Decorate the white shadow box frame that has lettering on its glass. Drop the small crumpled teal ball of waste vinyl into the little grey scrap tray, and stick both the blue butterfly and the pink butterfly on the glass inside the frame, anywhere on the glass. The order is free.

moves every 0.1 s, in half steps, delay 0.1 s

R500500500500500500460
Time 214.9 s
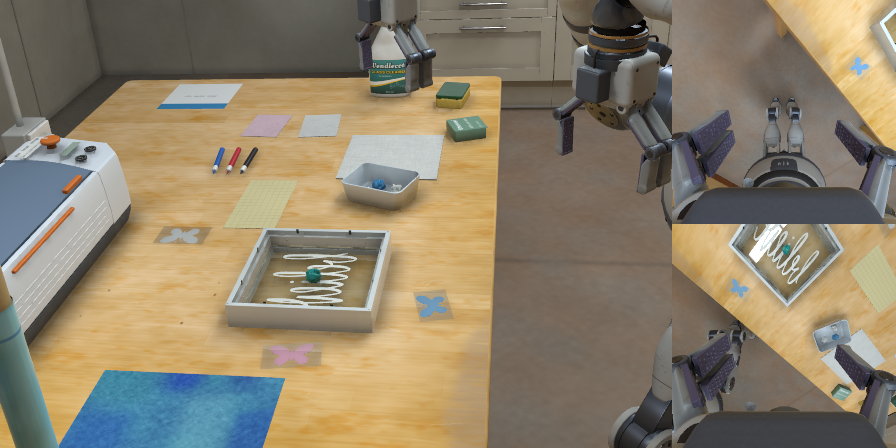C529 R510616568500600500443500582120e570568539 L570618480500600500443500582120e622578443

R491510495498508501460
R479528485497520503460e481522476
R465546474496528506500e470536465
R453556466497528508500
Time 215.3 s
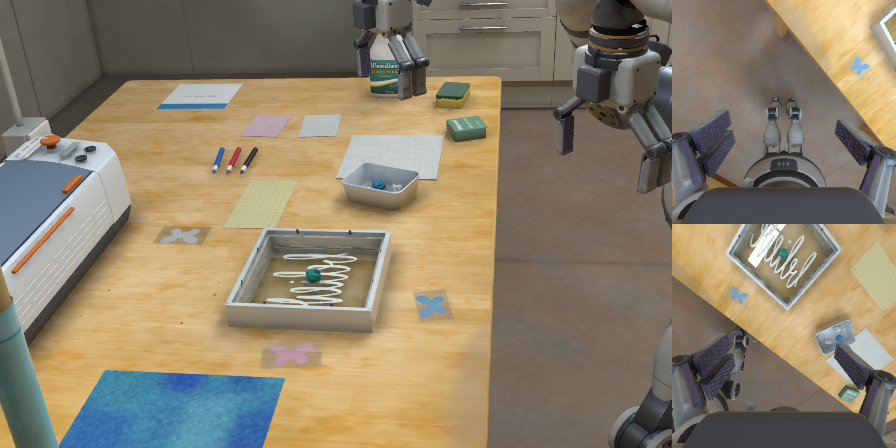C529 R507619566499600499450500587114e568569537 L570617481500600500443500582120e622578443

R449566463496528506460
R449570461494530507471
R450576458495530509500
R450582458495530509500e473544472
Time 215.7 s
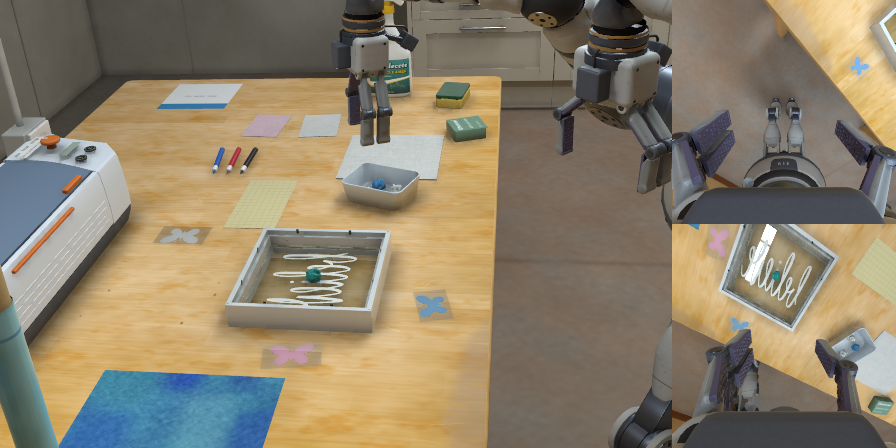C529 R497633559494600497470501595078e562577532 L570617481500600500443500582120e623578443

R448584459497530508500e471544478
R447582462495530509500
R449582463495530509500
R453586466494530507500
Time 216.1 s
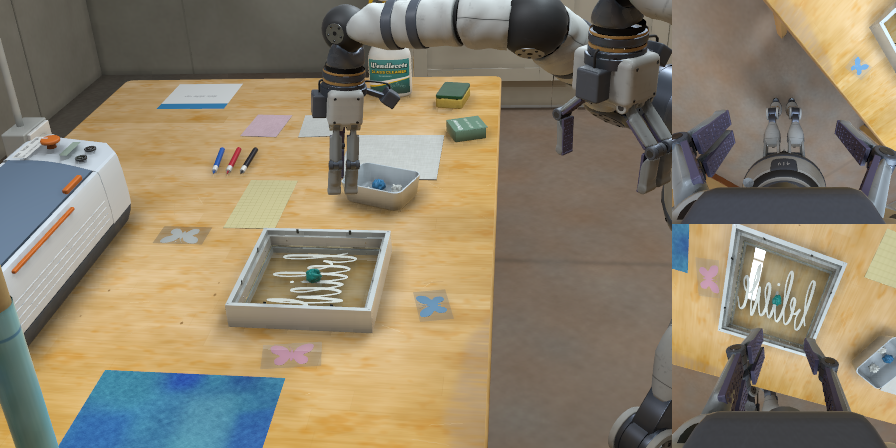C529 R486650551489599496490503600053e556586528 L570617481500600500443500582120e623578443

R459584470495530509500
R466576477495528509500
R476564484497522508500e487540486
R483556490498516505500
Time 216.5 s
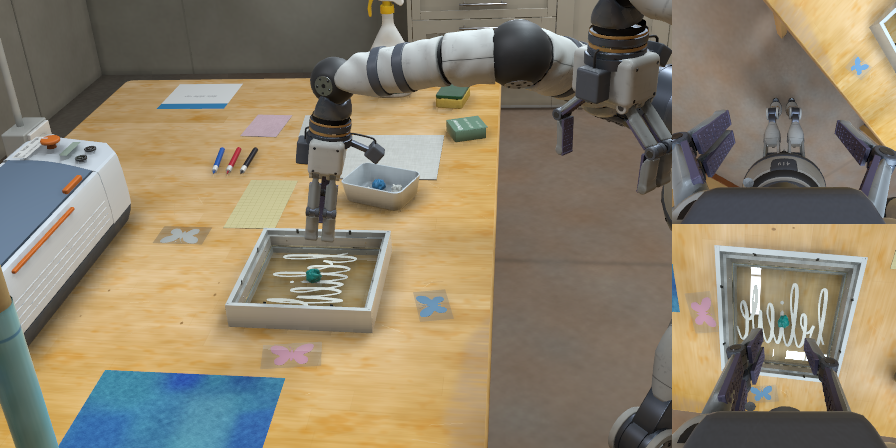C529 R479666545484599496511506599053e551595525 L570617480500600500443500582120e623578443

R491540495
hold
hold
hold
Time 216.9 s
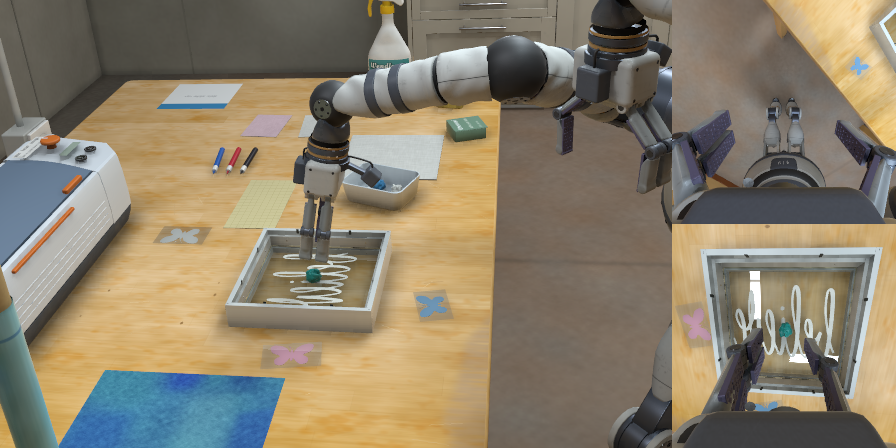C529 R477673545482598496516507599053e549600524 L570617481500600500443500582120e622579443

hold
R496514500
R490530502
R488544503
R487546501
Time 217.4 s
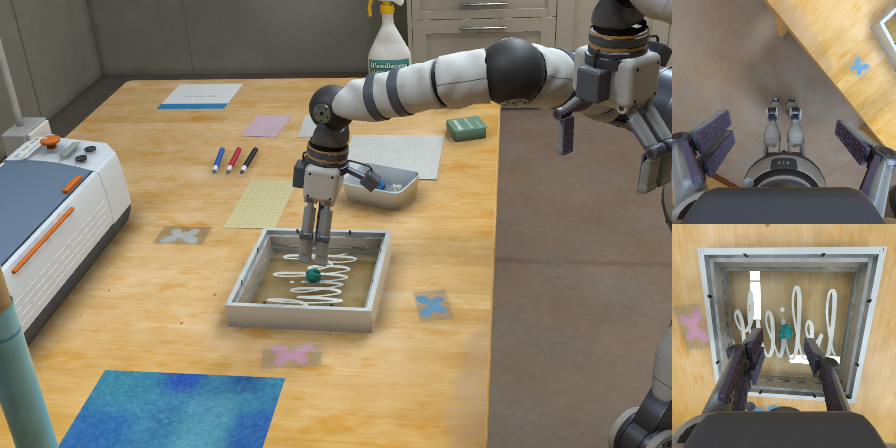C529 R476675545482598496515507599053e548601525 L570618481500600500443500582120e622579443

R491540499
R496532500
R498522501
R500516500
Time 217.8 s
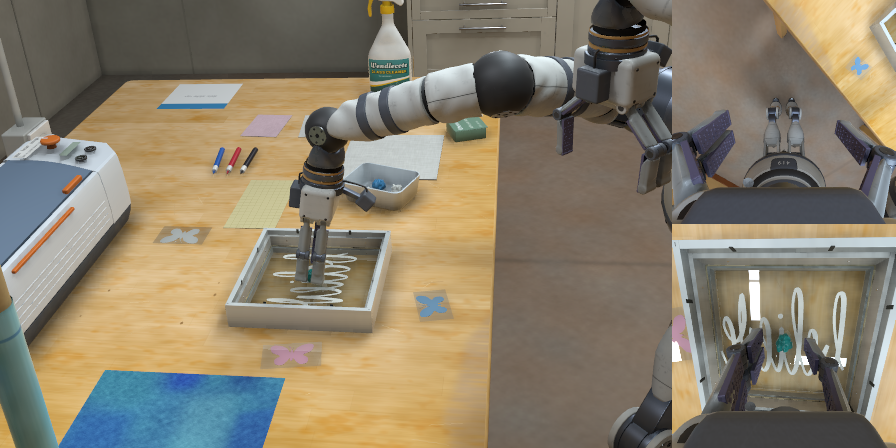C529 R474684545482598496516507599053e545606526 L570618480500600500443500582120e622579443

hold
hold
hold
R500500500500500500466
hold
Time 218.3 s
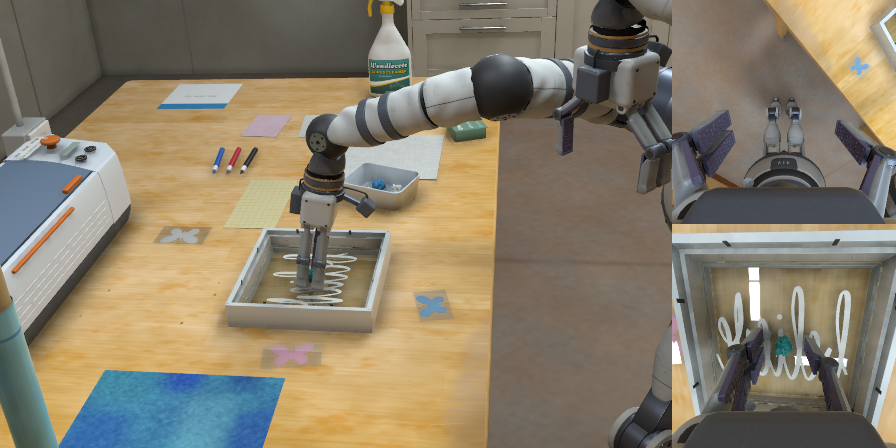C529 R474686545482598496516507599053e544606526 L570618480500600500443500582120e622579443

hold
hold
hold
hold
hold
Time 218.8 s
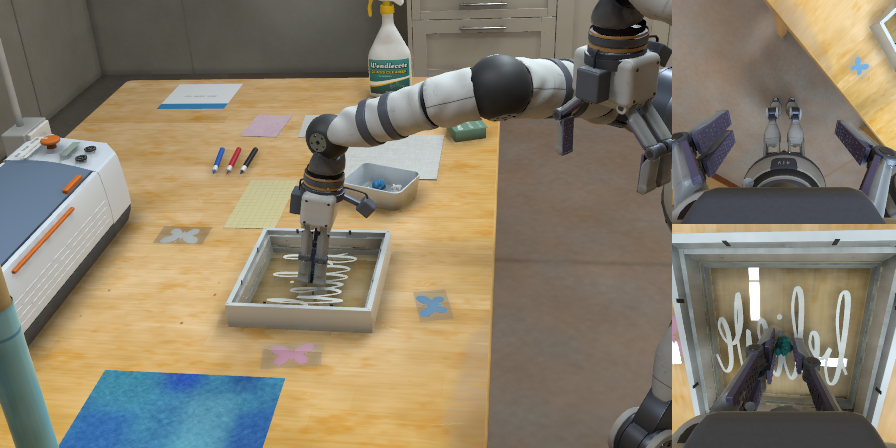C529 R474686545482598496516507599022e544607526 L570618481500600500443500582120e622579443

hold
R500500500500500500494
hold
hold
R503478503e505492496
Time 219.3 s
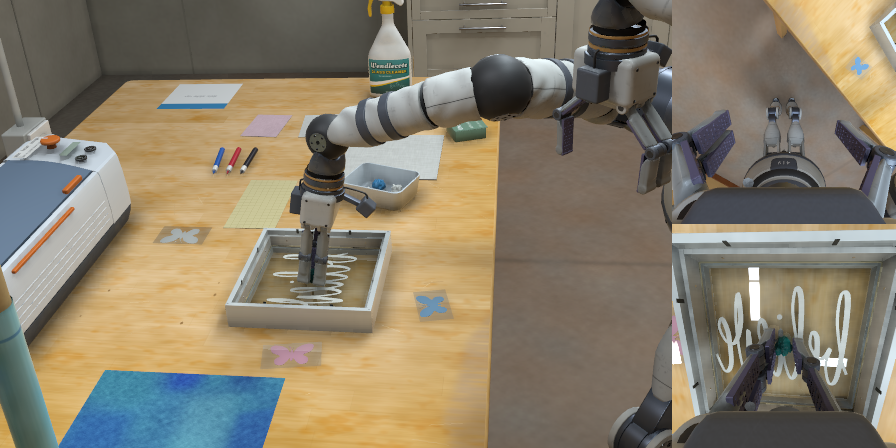C529 R474686545482598496516507599022e544607526 L570618481500600500443500582120e622579443

R505454507e511480495
R511434517e515466500
R519428529
R527432547499504498500
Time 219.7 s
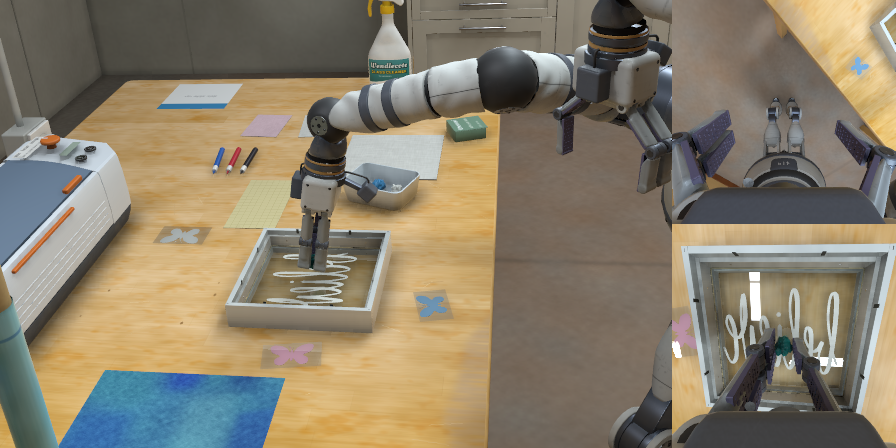C529 R475678547481598496515507599022e547603525 L570617481500600500443500582120e623578443

R532440565501510497500
R534450579504512498500
R537462587504514498500e504472520
R538474595503514497500e498478525
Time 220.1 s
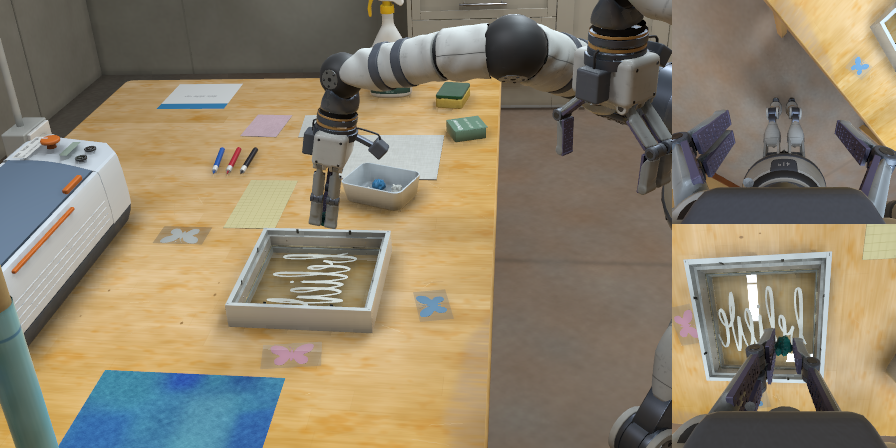C529 R481665558481598497520507598022e550593528 L570618480500600500443500582120e623578442

R539484597503514497500e493482529
R537490597504514498500
R540500598504516498500
R538504601504516498500
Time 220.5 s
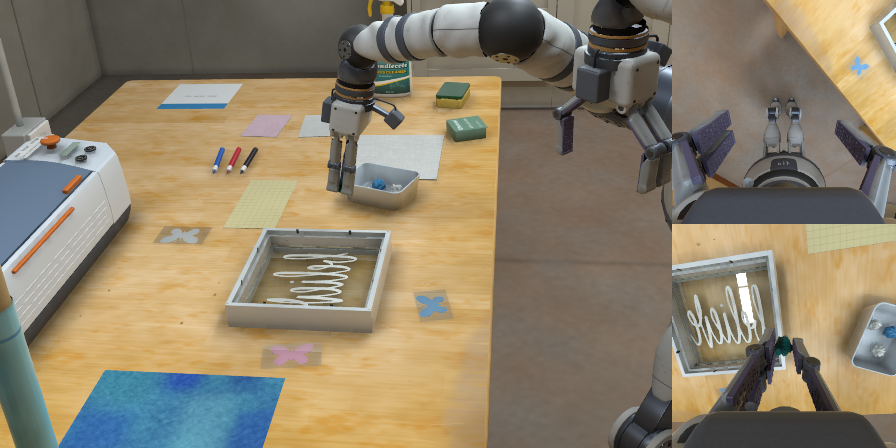C529 R489661577482598500530505595022e549588534 L570618481500600500443500582120e622579443

R538512599506514498500e479494542
R539516597506514498500e477500542
R540520594504514498500e478500546
R538528590504514498500
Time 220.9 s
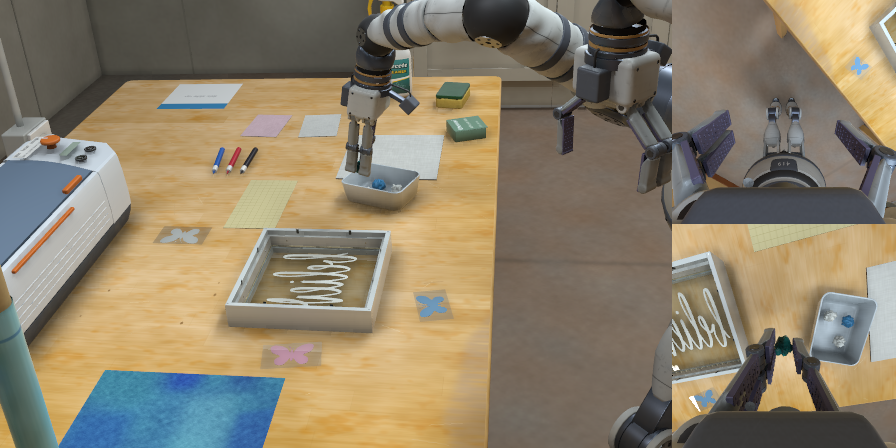C529 R497663598483598504540503592022e545586543 L570617481500600500443500582120e623578443

R533534584504514498500
R526542567504514498500
R519544550504512498500
R512542534504508500500
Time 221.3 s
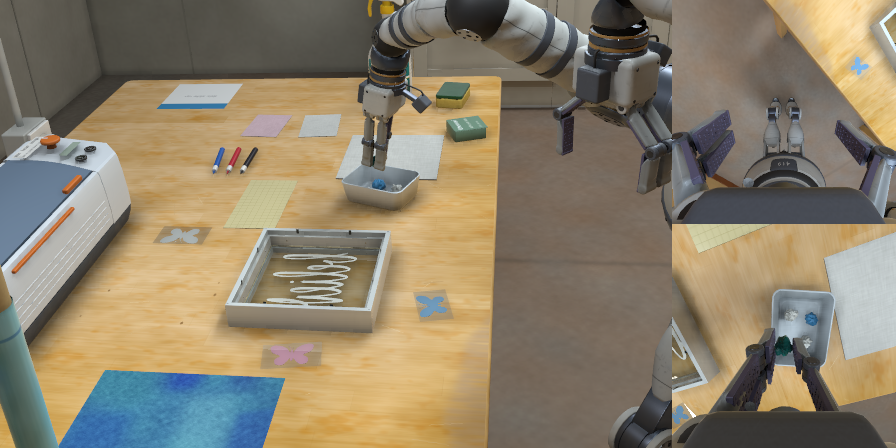C529 R504669614485599507548501588022e541587554 L570617481500600500443500582120e623578442

R506534519
R503520507
R501508502
Re497508497
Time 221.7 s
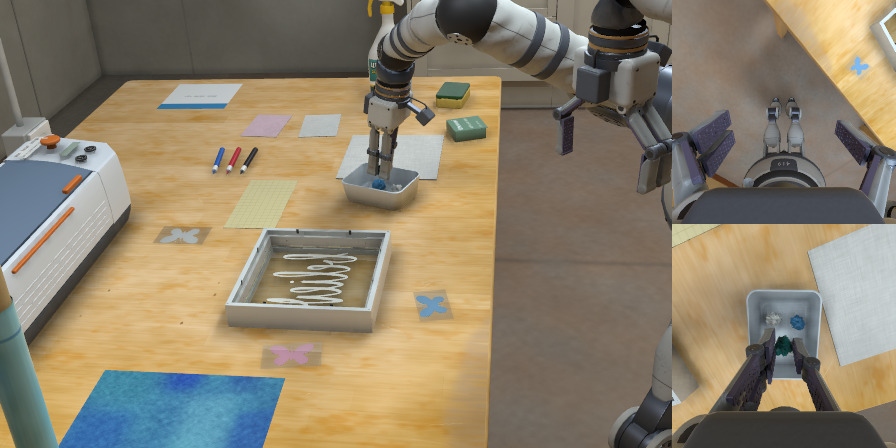C529 R506676619485598509551500586022e538589558 L570618481500600500443500582120e623578442

hold
hold
hold
hold
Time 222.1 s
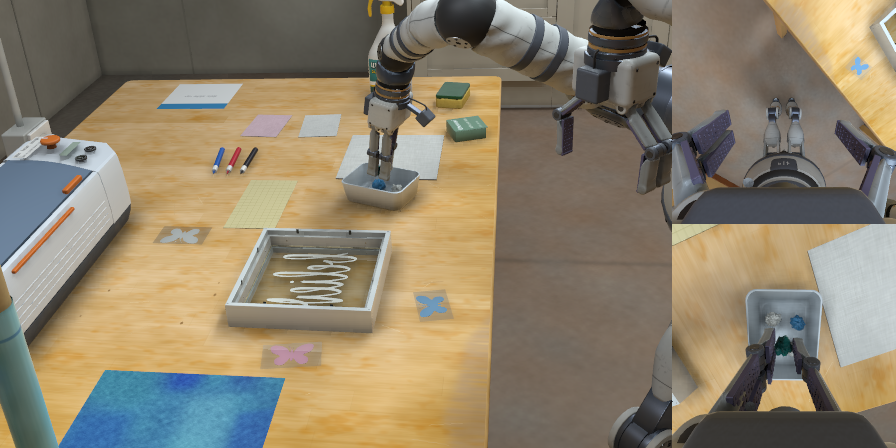C529 R506677619485598509551500586022e538590558 L569617481500600500443500582120e622578443

R499510498
R501518497
R501520497
R501514497500500500524
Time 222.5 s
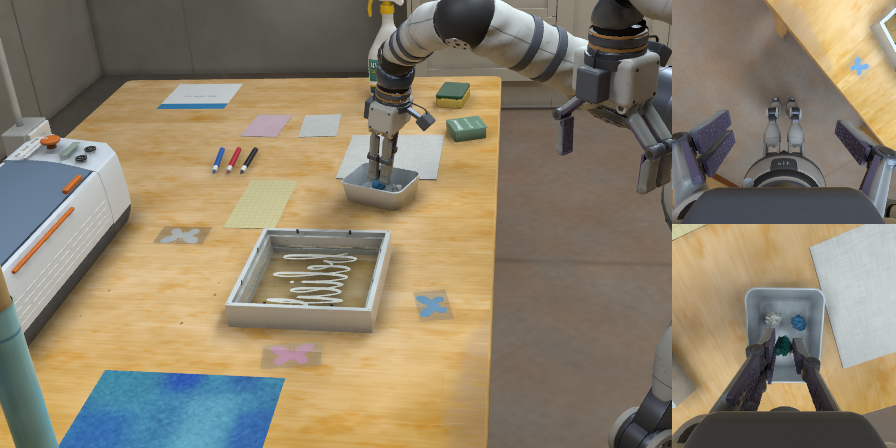C529 R506679619485598509551500586022e538591558 L570618481500600500443500582120e622578443

R501508497
R502504499
hold
hold
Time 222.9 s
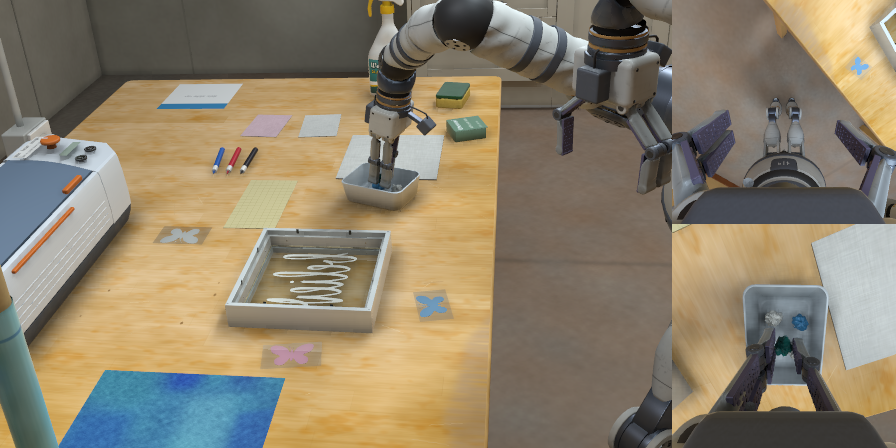C529 R506681619485598509551500586022e537591558 L570618480500600500443500582120e622578443

hold
hold
hold
hold
